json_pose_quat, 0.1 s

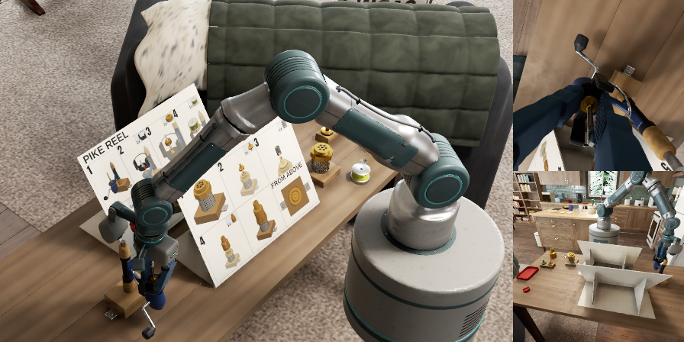R 388 514 145, 11 3 -99, 96 26 11, 22. Base. Camera -522 1134 1410, 52 -55 -66, -70 -71 3
{"arm": {"position": [0.388, 0.514, 0.145], "rotation": [0.034, 0.607, 0.793, 0.044], "gripper": 0.022}, "base": [0.000, 0.000, 0.000]}

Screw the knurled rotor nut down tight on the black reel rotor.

{"arm": {"position": [0.388, 0.515, 0.145], "rotation": [0.032, 0.582, 0.812, 0.045], "gripper": 0.009}}
